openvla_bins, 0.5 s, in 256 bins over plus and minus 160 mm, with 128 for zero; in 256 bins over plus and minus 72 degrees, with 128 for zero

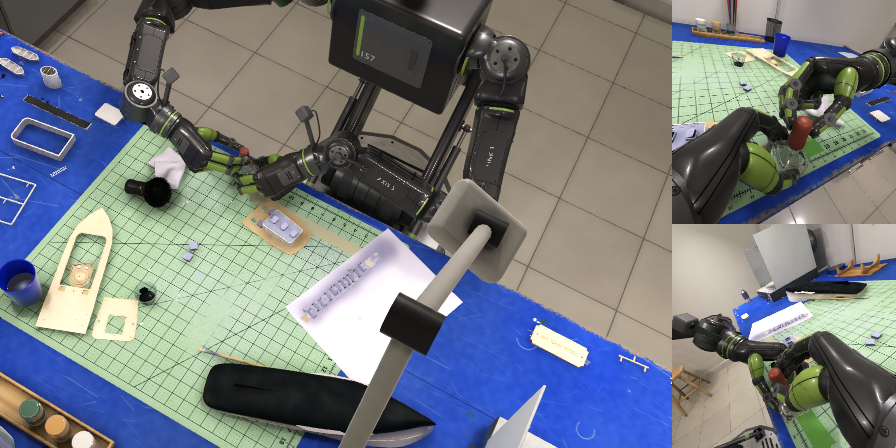R -197 -143 1536, 82 12 56, 25 80 -54, 13, tips 18 36 123, 25 65 126, 7 62 125, -10 43 56, -22 42 50. L -186 -112 1586, -65 -11 75, 62 -65 44, 35, tips 15 -22 124, 24 -71 125, 7 -73 125, -10 -43 56, -22 -42 51. Camera 2110, 8 -50 -86

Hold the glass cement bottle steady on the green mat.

129 125 127 127 132 133 0 128 128 128 128 128 128 128 128 128 128 128 128 128 128 128 128 128 128 128 128 128 54 128 128 128 128 128 128 128 128 128 128 128 128 128 128 128
